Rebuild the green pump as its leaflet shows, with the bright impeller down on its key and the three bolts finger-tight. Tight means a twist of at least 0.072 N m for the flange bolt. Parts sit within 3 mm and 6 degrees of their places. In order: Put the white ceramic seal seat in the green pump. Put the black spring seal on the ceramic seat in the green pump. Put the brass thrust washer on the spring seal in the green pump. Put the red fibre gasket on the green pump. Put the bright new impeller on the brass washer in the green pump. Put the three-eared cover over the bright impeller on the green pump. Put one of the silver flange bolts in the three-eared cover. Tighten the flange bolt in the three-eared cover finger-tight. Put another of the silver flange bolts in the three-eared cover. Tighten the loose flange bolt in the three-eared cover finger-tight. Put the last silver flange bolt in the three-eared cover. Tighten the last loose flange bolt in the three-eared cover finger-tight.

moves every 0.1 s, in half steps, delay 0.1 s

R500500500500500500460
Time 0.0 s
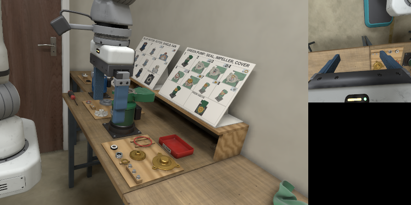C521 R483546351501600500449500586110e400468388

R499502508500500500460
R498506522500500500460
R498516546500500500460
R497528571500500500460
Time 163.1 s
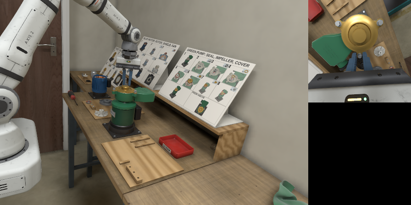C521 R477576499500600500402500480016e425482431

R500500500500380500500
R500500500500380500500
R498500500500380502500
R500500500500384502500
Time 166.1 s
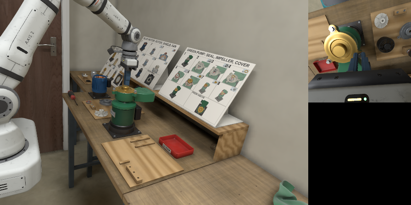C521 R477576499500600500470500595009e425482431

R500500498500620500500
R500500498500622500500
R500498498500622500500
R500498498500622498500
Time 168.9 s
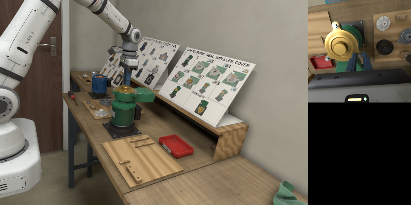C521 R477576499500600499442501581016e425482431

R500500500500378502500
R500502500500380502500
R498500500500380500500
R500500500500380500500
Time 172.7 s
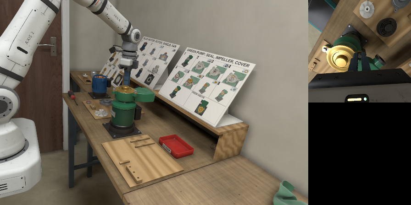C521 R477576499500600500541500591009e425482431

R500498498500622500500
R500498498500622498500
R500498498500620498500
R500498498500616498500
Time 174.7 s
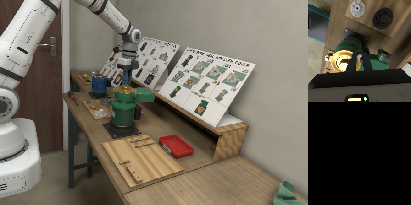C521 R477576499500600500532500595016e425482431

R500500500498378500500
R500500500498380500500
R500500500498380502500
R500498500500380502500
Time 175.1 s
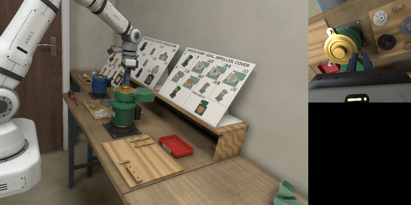C521 R477576499501600499450501587016e425482431

R500500500500380502500
R500500500500378502500
R500500500500378500500
R500500500500380500500
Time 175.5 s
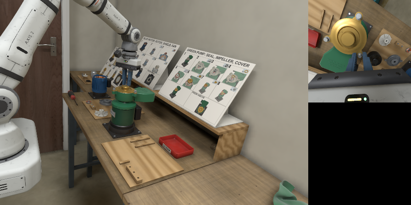C521 R477576499500600500405500531016e425482431

R498498498500380500500
R500500500500380502500
R500500500500378502500
R500500500500378500500
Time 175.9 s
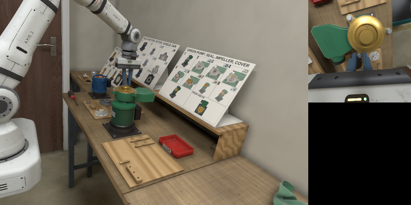C521 R477576499500600501419501442016e425482431

R498500500500380500500
R498498500500384500500
R500500500500406500500
R500500500500434500484
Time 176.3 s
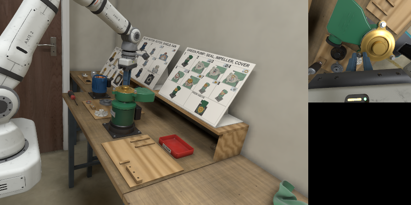C521 R477576499500600501487501401016e425482431

R500500498500462500500
R500500500500480500500
hold
hold
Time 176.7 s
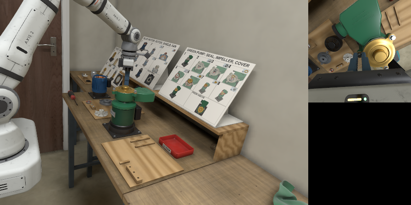C521 R477576499500600501512501401009e425482431

hold
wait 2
R500500498500534500500
R500500498500572500500
R500500498500598500500
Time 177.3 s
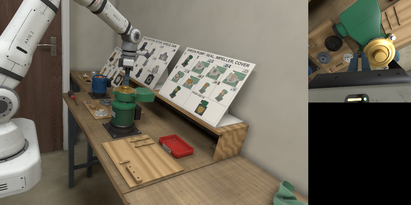C521 R477576499500600501497501400009e425482431

R500500498500608500500
R500498498500614500500
R500498498500616500500
R500498498498616498500
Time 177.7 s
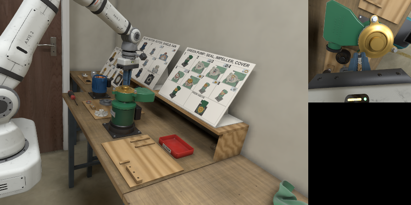C521 R477576499500600501438501422009e425482431

R500498498498616498500
R500498498500616498500
R500498498500614498500
R500498498500614500500
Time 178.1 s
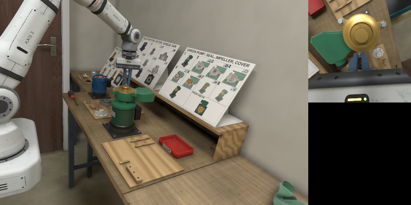C521 R477576499501600500400501491009e425482431

R500498498500614500500
R500498498500616498500
R500498498500616498500
R500498498500614498500
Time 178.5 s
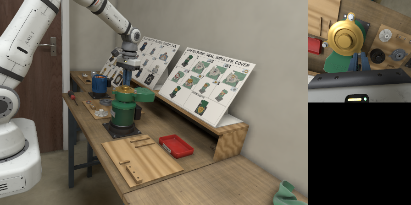C521 R477576499500600500423500564009e425482431

R500498498500614500500
R500498498500614498500
R500498498500612498500
R500498498500594498500
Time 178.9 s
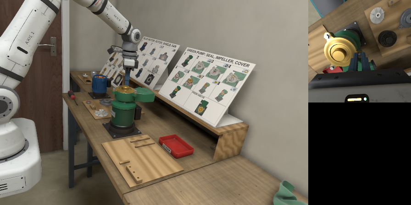C521 R477576499500600499492501600009e425482431

R500498498500574500500
R500498498500562500500
R500498498500560500500
R500498498500554500500
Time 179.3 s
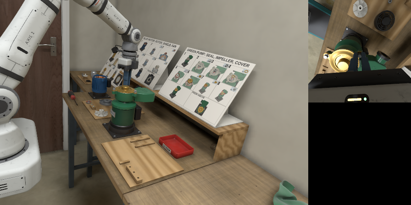C521 R477576499500600500547501588009e425482431

R500498498500544500500
R500498498500526500500
hold
hold
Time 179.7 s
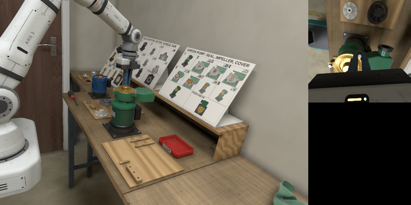C521 R477576499499600500571501571009e425482431

R500498498500500500514
R500498498500500500509
hold
hold
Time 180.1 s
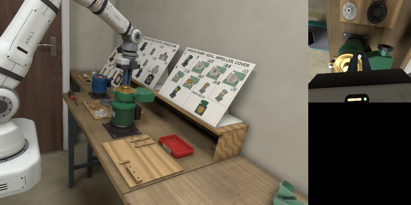C521 R477576499499600500571501570015e425482431

R500498500
R500488500
R498472500
R496448496
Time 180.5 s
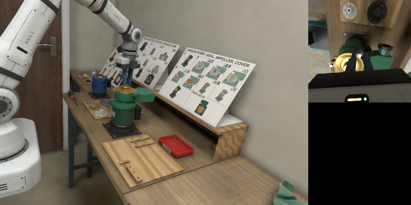C521 R477574499499600500571501570018e425482430

R493428493500500500540
R486414479498500500540
R475412466498500500540
R461422451
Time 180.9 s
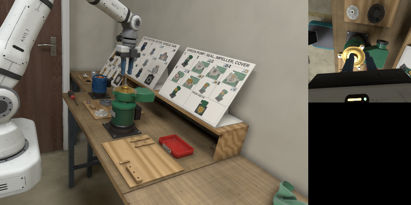C521 R474558495499600499571501570039e420477424

R452434440500500500500
R452450436
R454466440
R466480455
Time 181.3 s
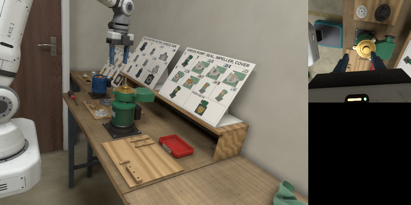C521 R466548485500600500571500570061e412473414

R477488470
R489494485
hold
hold
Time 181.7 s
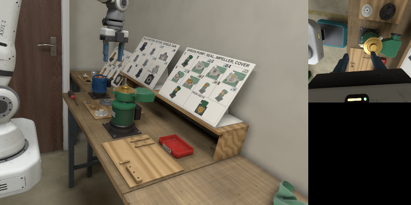C521 R462546479499600500571501570061e406470407

hold
hold
hold
hold
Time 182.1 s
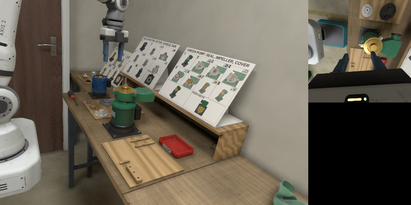C521 R462546479499600499571501570061e406470407

hold
hold
hold
hold
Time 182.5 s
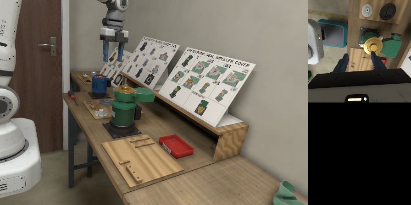C521 R462546479499600499571501570061e406470407

done
